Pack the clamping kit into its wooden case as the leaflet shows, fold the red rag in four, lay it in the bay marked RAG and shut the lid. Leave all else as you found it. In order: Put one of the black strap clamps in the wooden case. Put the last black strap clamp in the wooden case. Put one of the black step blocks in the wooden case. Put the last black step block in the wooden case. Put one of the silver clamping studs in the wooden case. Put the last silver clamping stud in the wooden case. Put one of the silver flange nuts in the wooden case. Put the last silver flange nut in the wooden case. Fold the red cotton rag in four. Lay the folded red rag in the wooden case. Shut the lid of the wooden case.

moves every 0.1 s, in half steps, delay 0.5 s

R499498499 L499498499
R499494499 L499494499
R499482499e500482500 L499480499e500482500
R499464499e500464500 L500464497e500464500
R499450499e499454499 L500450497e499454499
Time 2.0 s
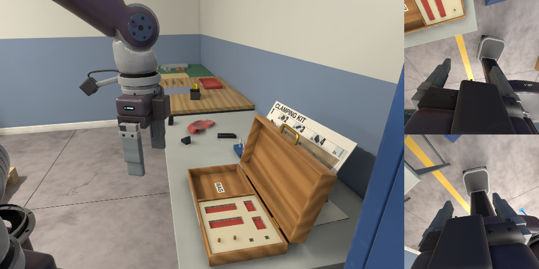C525 R461579274501600500477500403094e416479245 L473566355499600499477499403094e421475326

R497446497e496454496 L497446497e496456499
R500450497e497456497 L497450497e497456497
R500454497e500456500 L497454497e500456500
R499458499e501456501 L499456499e501456501
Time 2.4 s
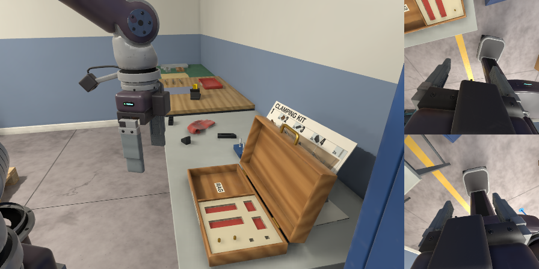C525 R461575274501600500477500403094e416476245 L473562355499600499477499403094e421471326

R499460499e501456501 L500460500e501456501
R499474499e507464504 L499472499e506462503
R499488499
hold
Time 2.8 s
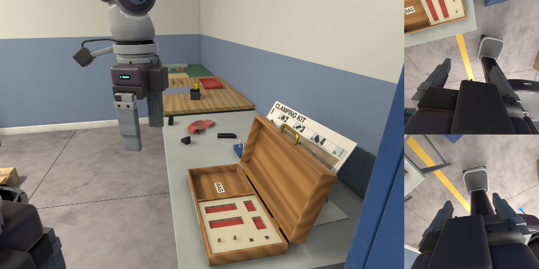C525 R461565274501600500477500403094e415466244 L473552355499600499477499403094e420462326

hold
hold
hold
R524534495500508500460 L499522504500498500500
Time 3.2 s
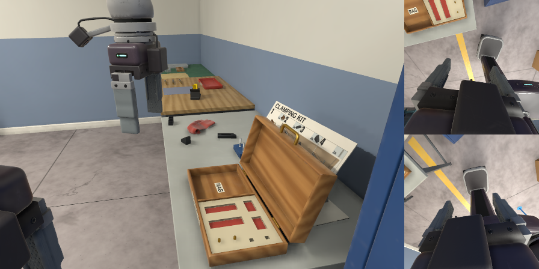C525 R461559274501600500477500403094e416459245 L473546355499600499477499403094e421454326

R551568492500514500460 L498544511500494500500
R566588492500518500470 L499556516500492500500
R570590494500518500500 L501556517501492499500
R569592492500518500500 L498556514501494499500
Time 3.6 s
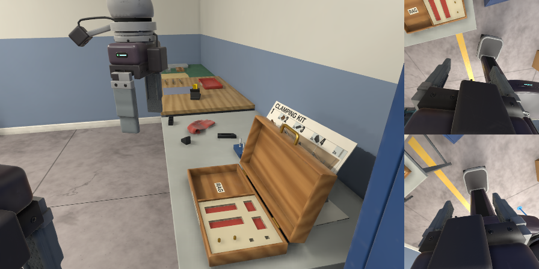C525 R461559274501600500477500403094e416459245 L473546355499600499477499403094e421455326

R565590491501518499500 L495554514501494499500
R565588491501518496500 L494552513501492499500e537510528
R566590490500520497500 L494554513501492499500e540514531
R565590491500518497500 L495552514501494499500e537518531
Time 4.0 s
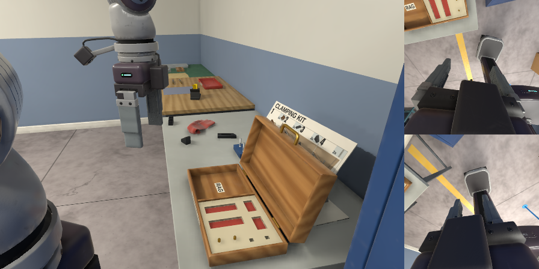C525 R473575273499600500466500406049e432469251 L473557358499600499482499402094e427456330

R565590491500518497500 L497554516501494499500e537522531
R565588491501518496500 L495554514503494500500e537524534
R565588491501520496500 L495554514503492500500e539526535
R566590492500520497500 L495554514501492499500
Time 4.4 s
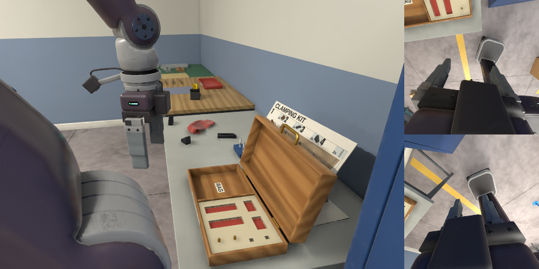C525 R487594272499600500454499411049e449484255 L472569361500600499487499401094e435459337

R562584491500518497500 L495550514501494499500
R538552494 L496530507
R514520496 L496508502500498500500
hold
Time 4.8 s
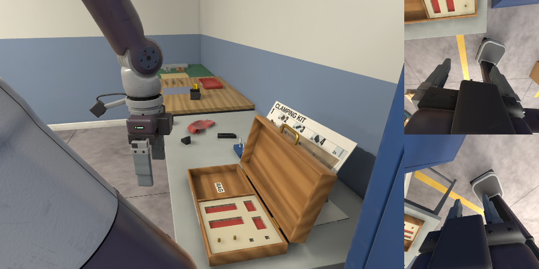C525 R501613271499600500443499418049e462502255 L472581365500600500492500400094e443464344

L494496497
L497498497
hold
L500498497
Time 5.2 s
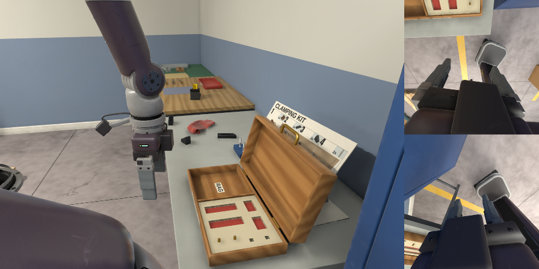C525 R511625270499600500436499423049e467517255 L472588367500600500495500400094e448468348

hold
hold
hold
B500500503
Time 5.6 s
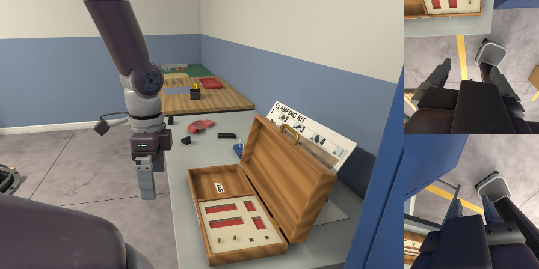C525 R510625270500600500436500423049e467517255 L472588367500600500495500400094e448468348

B500500512
B500500524
B500500537
B500500549
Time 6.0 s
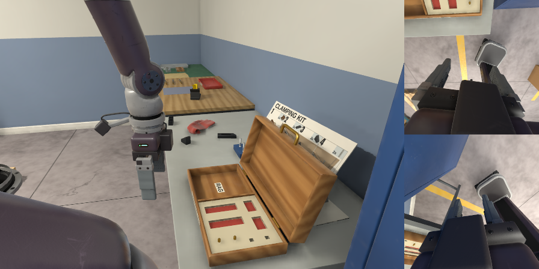C525 R510625270500600500436500423049e467516255 L472588367500600500495500400094e448468348

B500500560
B500500567
B500500574
B500500577
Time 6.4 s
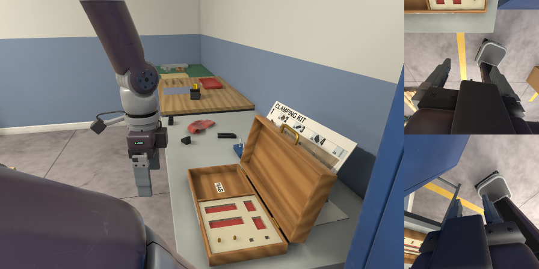C525 R511625278500600500441500419049e468516260 L466588372500600500502500400094e443468352

B500500579
B500500579
B500500576
B500500569
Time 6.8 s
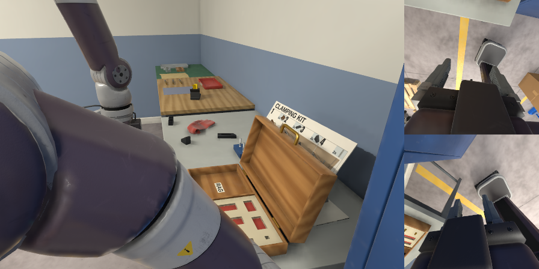C525 R509625301500600500458500409049e471516275 L447588384500600500521500402094e429468360

B500500562
B500500551
B500500540
B500500528
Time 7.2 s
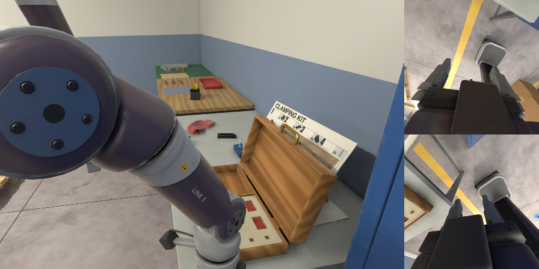C525 R501625327500600500479500402049e470516293 L423588395500600500542500409094e410468367

B500500515
B501501505
B503504500
B506509499
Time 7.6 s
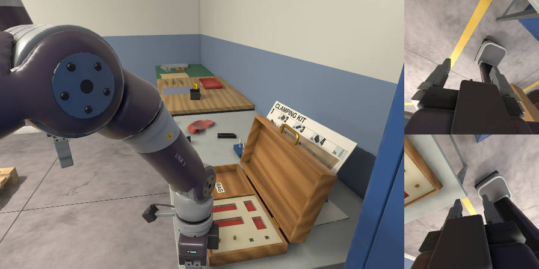C525 R493625344500600500495500400049e467516306 L404588398500600500556500417094e396468369

B510514499
B513519500
B516523500
B519527500
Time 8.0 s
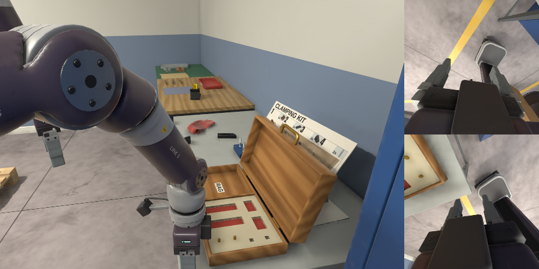C525 R491625347500600500498500400049e467517308 L401588399500600500558500419094e394468370

R499498499 B522531500
B525536500
B528540500
B530543500
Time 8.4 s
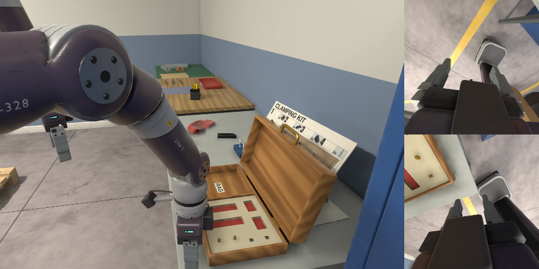C525 R493625356500600500498500400049e468517317 L403588408500600500558500418094e395468379

B532546500
B534549500
B537552500
B538554500
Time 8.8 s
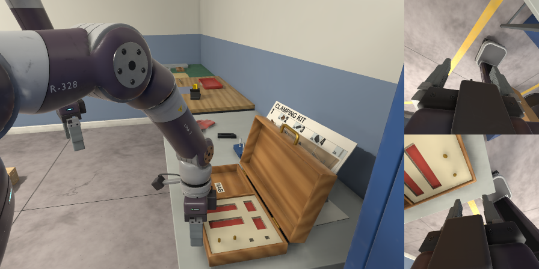C525 R496625373500600500498500400049e471517335 L406588425500600500558500418094e398468396

B540557500
B541559500
B543561500
B543561500
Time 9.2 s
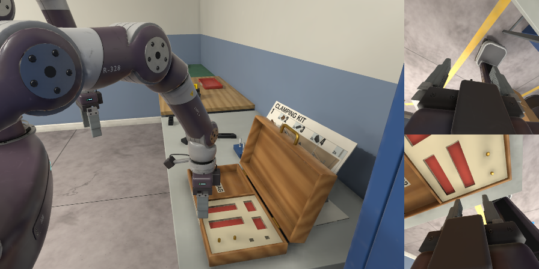C525 R500625398500600500498500400049e475517359 L410588450500600500558500418094e403468421

B544562500
B544563501
B544564501
B544563500
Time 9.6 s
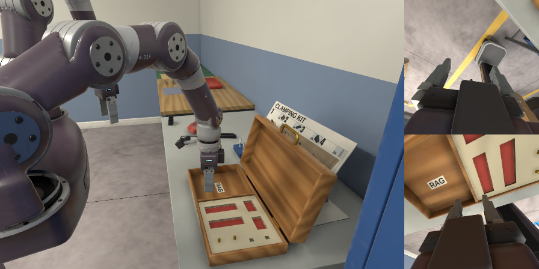C525 R505625428500600500498500400049e480517389 L415588480500600500558500418094e408468450

B544563500
B544563500
B542560500
B542559500
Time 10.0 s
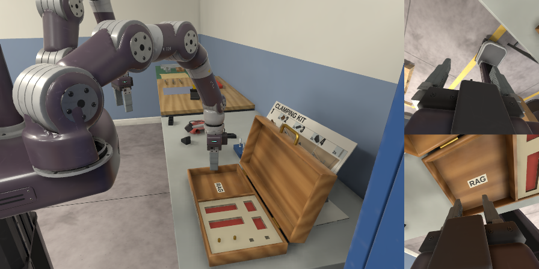C525 R510625459500600500498500400049e486516421 L420588511500600500558500419094e413468482

B540557500
B539556500
B537552500
B535549500
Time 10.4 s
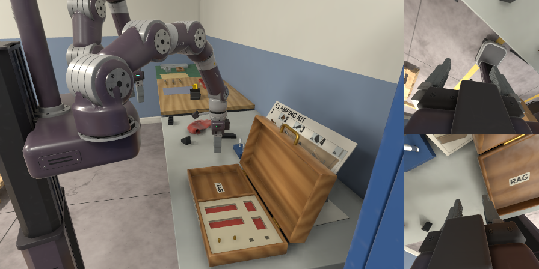C525 R516625491500600500498500400049e491516452 L426588543500600500558500419094e418468513

B533547500
B530544500
B528540500
B525536501
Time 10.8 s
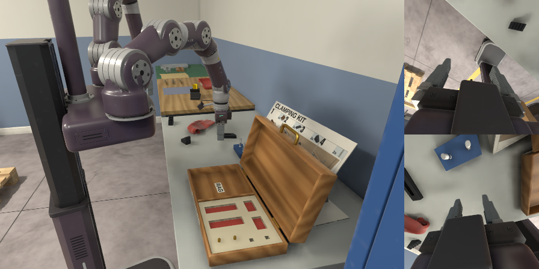C525 R521625519500600500498500400049e496516480 L431588571500600500558500419094e423468541

B523533501
B520529500
B517523500
B513519500
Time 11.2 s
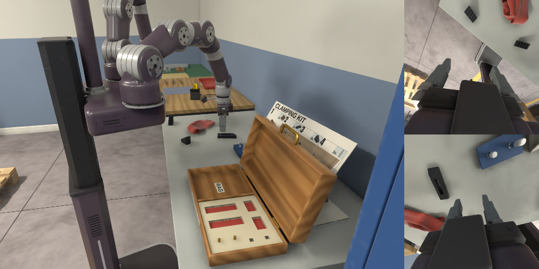C525 R524625541500600500498500400049e500516502 L434588593500600500558500419094e427468563

B510515500
B507510500
B504505500
hold
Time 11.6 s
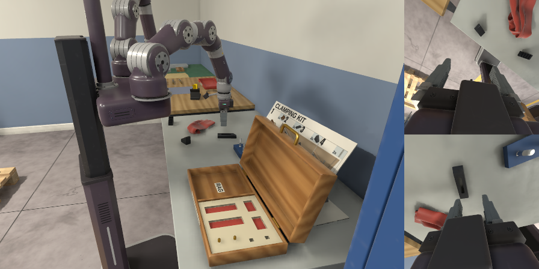C525 R527625557500600500498500400049e502516517 L437588609500600500558500419094e429468578

hold
hold
hold
hold
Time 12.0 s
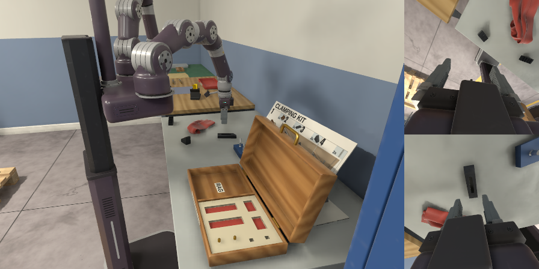C525 R528625562500600500498500400049e503516523 L438588614500600500558500419094e430468584

R527508497500504500500
R552516496500508500500
R559520494500508500500
R551520495500508500500
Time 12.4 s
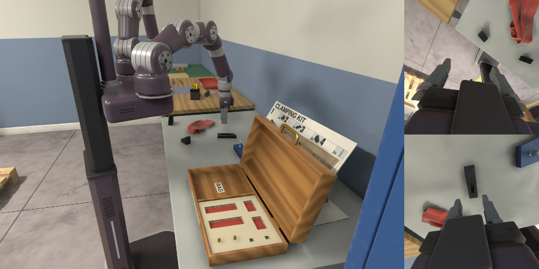C525 R528625562500600500498500400049e503516523 L438588613500600500558500419094e430468584

R531514496
R513504498501502499500
hold
hold
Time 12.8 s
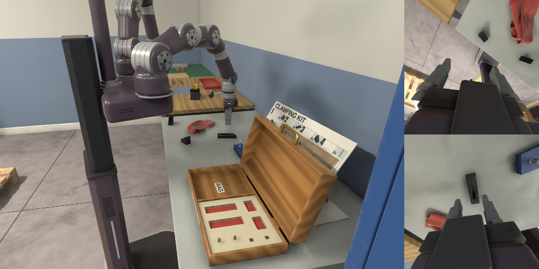C525 R536628562500600500494500400049e508523522 L438588614500600500558500419094e430468584

hold
hold
hold
hold
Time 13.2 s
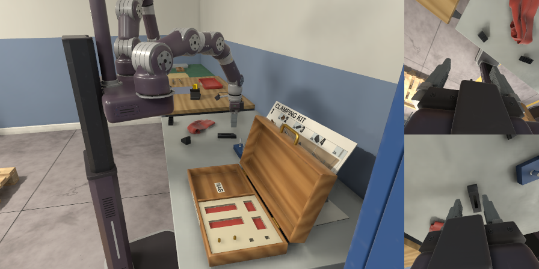C525 R541630562500600500491500400049e510526521 L438588614500600500558500419094e430468584

R497498497
R496496496
hold
hold
